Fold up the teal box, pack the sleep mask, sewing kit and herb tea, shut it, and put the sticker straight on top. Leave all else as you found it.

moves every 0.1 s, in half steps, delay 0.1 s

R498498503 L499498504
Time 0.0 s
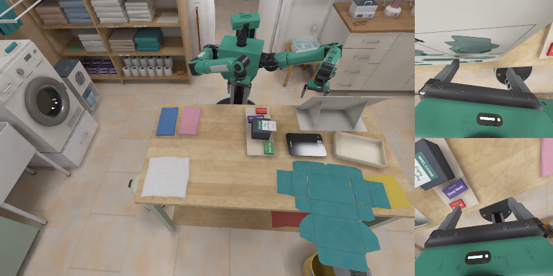C554 R540724497500600500405500531110e476709551 L657739495500600500405500531110e703707573

L510490517494498501500
L525478538486498502500e533580516
L530472547482498504500e536612509
L523478539486498505500
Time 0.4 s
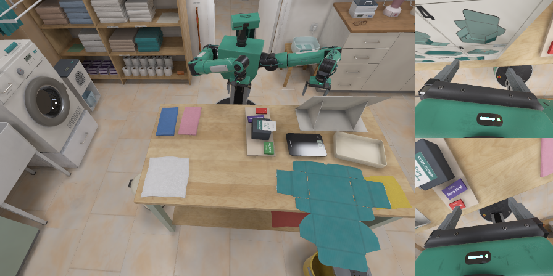C554 R540724497500600500405500531110e476709551 L661735501498600492405500530110e709722575

L514484528490498503500e511558498
L511486523492498501500e508526513
L511484523492498501500e508508523
L516484526492498501500e509498536
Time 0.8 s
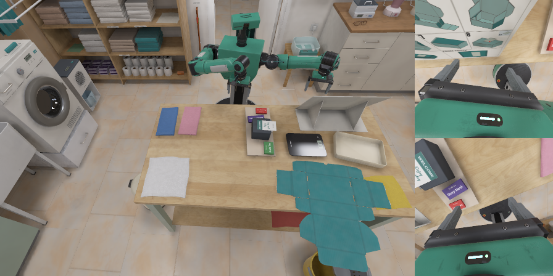C554 R540725497500600500405500531110e475709551 L664733505496599485404500529110e711730577

L529476531485496504500e513466581
L546470539476494505500e511442631
L556462546473494507500e502444650
L556464548471494506500e496478631
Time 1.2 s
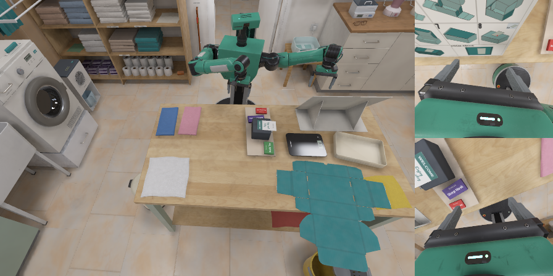C554 R540724497500600500405500531110e475709551 L673727513493595470403501525110e713721601

L557464544471494506500
L557464541471494506500
L558462542471494506500
L556462546471492506500
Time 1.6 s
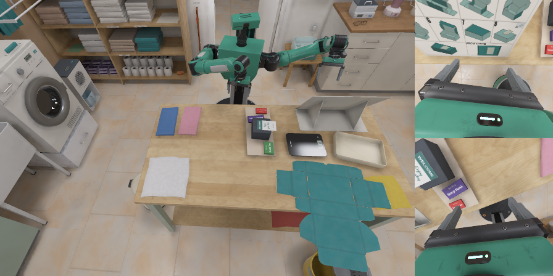C554 R540724497500600500405500531110e476709551 L684721520490587452402501521110e712723618

L557462547471492506500
L554462544472494504500
L536472531482496504500
L514488515
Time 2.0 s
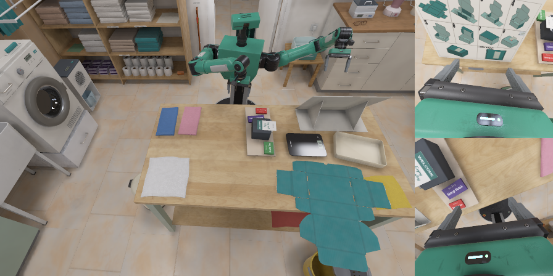C554 R540724497500600500405500531110e476709551 L697713530489575434401500516110e710733635

hold
hold
hold
L499496504498500499500
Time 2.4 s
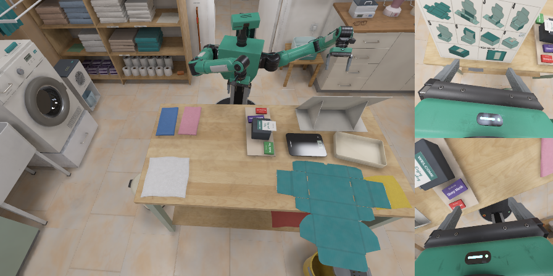C554 R540724497500600500405500531110e476709551 L697713530489575434401500516110e710733635

R500496503
R499492502e503494500 L499490502e501494498
R498482503e503484500 L499482502e501482496
R498472503e503474500 L498472503e501472498
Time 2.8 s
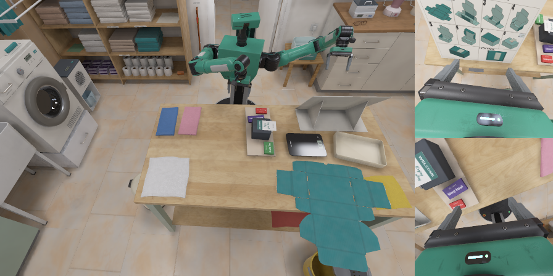C554 R540723497500600500405500531110e476707551 L697711530489574434401500516110e710732635

R499464504e503466500 L498462503e501464498
R499454504e504458498 L498454503e501458496
R498448503e506452499 L498448503e502452494
R499444502e507450500 L498444503e502450494
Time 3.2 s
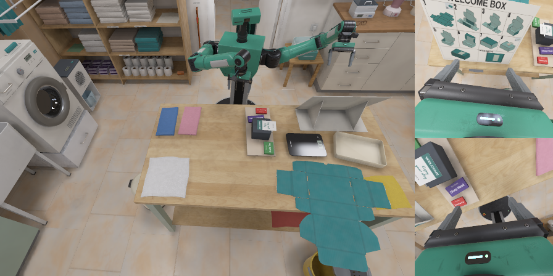C554 R540714497500600500405500531110e476699551 L697702530489574434401500516110e710723635

R499446502e507450500 L500446503e501450496
R499452504e503454500 L500452503e500454497
R499452504e503454500 L498452503e500454497
R498452503e503456500 L498452503e500454497
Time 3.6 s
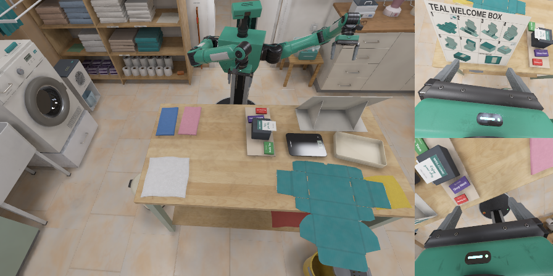C554 R540703497500600500405500531110e476688551 L697691530489574434401500516110e710713634

R498454503e504456501 L498452503e501454496
R498462503e503462500 L499458502e501460498
R499462502e504464498 L499462502e501462498
R499458502e504460498 L498458503e501460498
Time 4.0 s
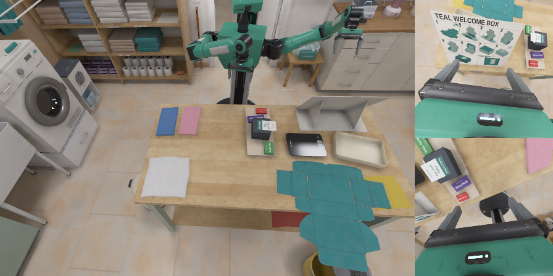C554 R540694497500600500405500531110e476680551 L697683530489574434401500516110e710704634

R499454504e503456500 L499454504e501456498
R499452504e503454500 L499452504e500454497
R498452503e503456500 L498452503e501454498
R498454503e503456500 L498454503e501454498
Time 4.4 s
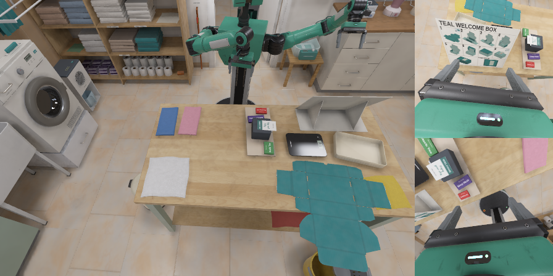C554 R540684497500600500405500531110e476670551 L697673530489574434401500516110e710695634

R498454503e503456500 L498452503e501454496
R498454503e503456500 L498454503e501456498
R498454503e503456500 L498454503e501456498
R499454504e506456499 L499452504e501454498
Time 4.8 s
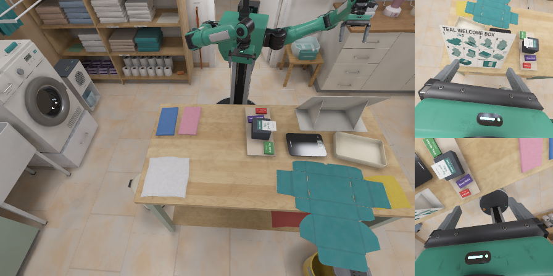C554 R540675497500600500405500531110e476660551 L697664530489574434401500516110e710685635

R499454504e506456499 L499452504e501456496
R498456503e504458498 L498458503e501458498
R498458503e501458498 L498458503e500458500
R498464503e500462497 L498462503e499458502
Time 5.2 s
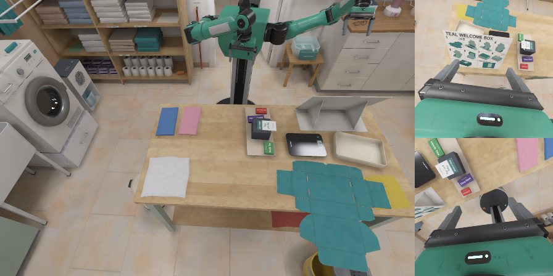C554 R540666497500600500405500531110e476651551 L697654530489574434401500516110e710676635

R498472503e501470498 L499470504e499468502
R498480503e504480498 L499480504e500480500
hold
hold
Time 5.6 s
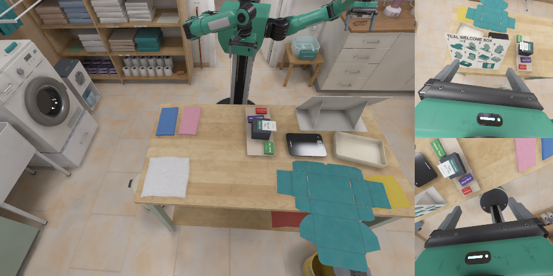C554 R540662497500600500405500531110e475647551 L697650530489574434401500516110e710672635

hold
hold
L498496503
R496498505 L493498502
R483504517500502500500e476490510 L464510491510502497500
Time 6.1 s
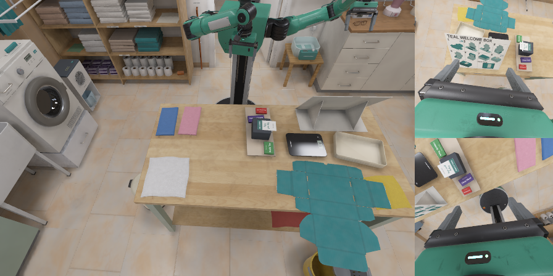C554 R540662497500600500405500531110e475647551 L697650530489574434401500516110e710671635

R465512531500506500500e446478523 L430526481520504497500
R453516540498508499500e431470534 L409532476525504496500
R449520542500508500500e433468538 L404534475526504494500
R454518543500508500500e441464541 L409534476525504496500
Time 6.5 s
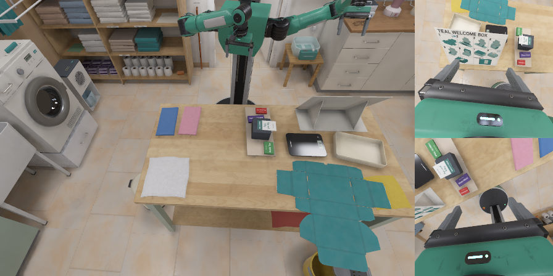C554 R533665503500600499406500535110e462641558 L682656525490583445402501518110e711663626

R457518543501508498500e444462546 L412536478525506496500
R457518543501508498500e447466546 L412536478525506496500
R454518543500508500500e447484538 L408534477525506496500
R454518543500508500500e449502530 L402530485520504497500
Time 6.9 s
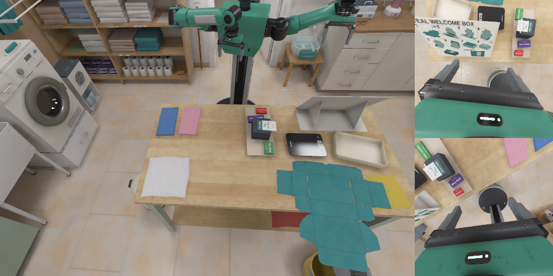C554 R524670511500600500409500541110e450635567 L664664520492592463402500522110e712656607

R452520542500508500500e448512527 L400526494514504498500
R455518541500508500500e453512527 L404522502510504497500
R459514539501506498500e458510527 L412520505508502499500e482460443
R461514541501506498500 L414522506508502499500e470424466
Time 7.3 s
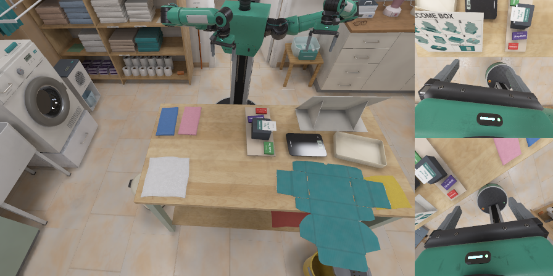C554 R516674519500600499411500546110e441636572 L645670518494596472403501524110e711654592

R459516542500508500500 L408522507510504497500e458404472
R454520543500508500500 L404524507511504498500e447398464
R452520542502508501500 L400524504510504500500
R453520540502508501500 L400522501510504500500
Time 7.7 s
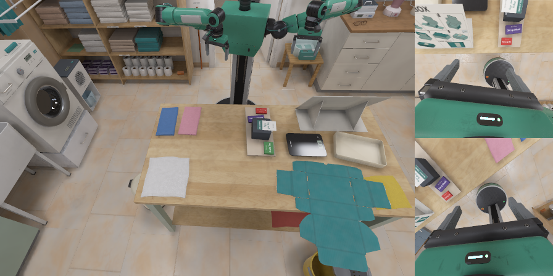C554 R506678528500600499414501551110e429639582 L624676519496598481403501526110e699630583

R456522540500508500500 L400524504511504498500
R455520541500506500500 L400522504511504498500
R454518543500508500500 L400522504508504499500
R455518541500508500500 L399522503508504499500e417462420
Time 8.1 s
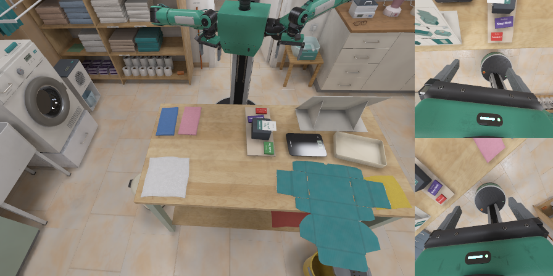C554 R496683536500600500417500555110e420643590 L603682519498599489404501529110e681612571

R455518541500508500500 L399520503510502500500e428492398
R456518540500508500500 L400522501511502498500e431510391
R456518540500508500500 L401522500511504498500e426520391
R466516532 L423518504508504499500e441522418
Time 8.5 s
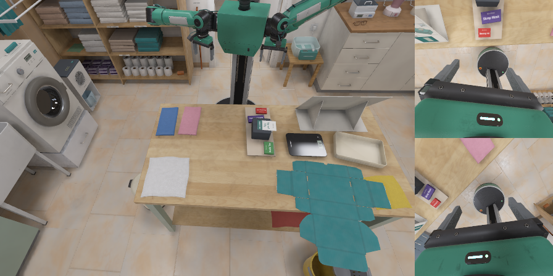C554 R487687544500600499420500561110e412648601 L582687520500600497405501530110e665613550

R484506518 L460508503e471512459
hold
R506496505502502501500
hold
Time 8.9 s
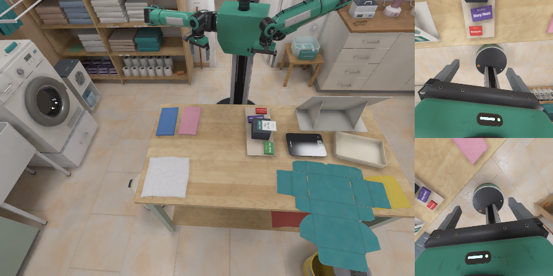C554 R483689547500600499421501562110e410649603 L574689520501600500405501531110e662614545

R500498500500500500500
hold
hold
R502498504 L499496504
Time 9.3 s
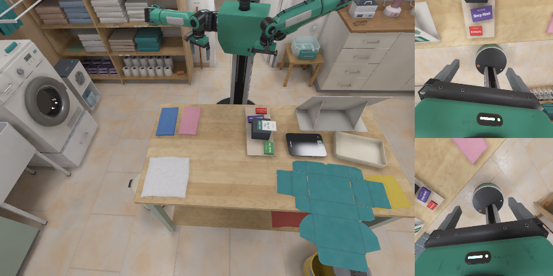C554 R483689547500600500422500562110e410649603 L574689520500600500405500531110e662614545

hold
hold
L502498501
hold
